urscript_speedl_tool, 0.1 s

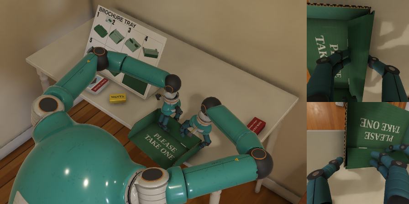R 150 1302 1102, -21 96 18, -76 -28 58, 65, tips 0 -44 145, 12 39 147, -12 37 147. L 66 1334 1207, 0 100 0, 74 0 67, 32, tips 0 24 145, 12 -25 147, -12 -25 147. Base. Camera 1369, 0 70 71, 100 0 0

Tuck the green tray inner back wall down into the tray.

speedl(in_tool([-0.003, 0.036, -0.049, 0.15, 0.07, -0.53]), a=5) # right
rq_move(142) # right
set_thumb([0.000, 0.000, 0.000]) # right
set_index([0.000, -0.043, 0.001]) # right
set_middle([0.000, -0.041, -0.009]) # right
speedl(in_tool([-0.009, 0.015, 0.009, 0.00, 0.00, 0.00]), a=5) # left
rq_move(227) # left
set_thumb([0.000, 0.000, 0.000]) # left
set_index([0.000, 0.013, -0.003]) # left
set_middle([0.000, 0.017, -0.007]) # left
set_base([0.000, 0.000, 0.00])
